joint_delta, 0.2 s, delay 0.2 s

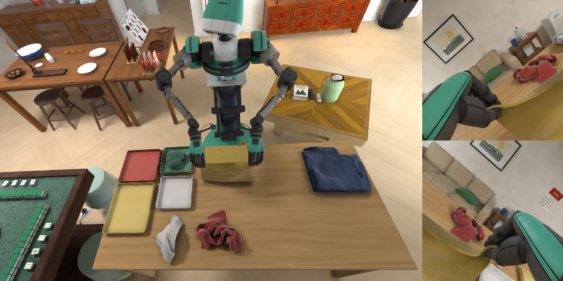R joints 93 35 -107 74 23 -30 82, 731 -153 195, 47 7 -88, 87 12 47, 0, tips 13 38 125, 21 51 126, 4 49 127, -13 47 122, -27 49 109. L joints 79 29 -86 72 21 -38 68, 731 96 190, 46 -7 -88, -87 13 -47, 0, tips 15 -36 125, 21 -50 126, 4 -49 126, -13 -47 122, -28 -49 109. Torso joints 289. Base. Camera 1280 -20 1108, -61 -8 -79, -1 100 -9

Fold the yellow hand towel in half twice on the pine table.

R495570507632424438554500t504526490i499487495m501492496r500500500l500500500 L467565513637423440561501t502475490i498513495m500506497l500500500 T499 B500500500
